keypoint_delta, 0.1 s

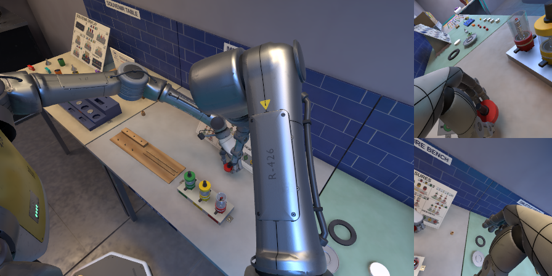R 108 392 354, 0 100 0, 87 0 50, 104, tips 9 -10 133, 25 112 135, 7 113 135, -11 113 131. L 102 845 649, 0 100 0, -70 0 71, 36, tips 14 -24 134, 26 -76 135, 7 -75 135, -11 -45 61. Base. Camera 892, 0 72 70, 100 -1 0

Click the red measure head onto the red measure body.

R500500500t500500500 L500498500511500489490499510t502468490i498518495m499516494r500498499 B500500500
